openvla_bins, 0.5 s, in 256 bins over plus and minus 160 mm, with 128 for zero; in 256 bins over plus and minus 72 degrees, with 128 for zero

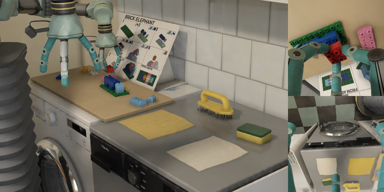R -192 -63 1228, 3 94 34, -4 -33 94, 142, tips 0 -82 147, 71 41 147, -71 41 147. L -151 -122 2032, 6 95 30, -59 -21 78, 28, tips 0 19 144, 20 -11 145, -21 -11 146. Base. Camera 664, -3 -94 -34

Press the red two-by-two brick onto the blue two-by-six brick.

128 128 128 128 128 128 255 128 128 128 128 128 128 128 128 128 134 136 114 128 135 130 23 128 129 129 128 128 128 129 127 127 128 128 128
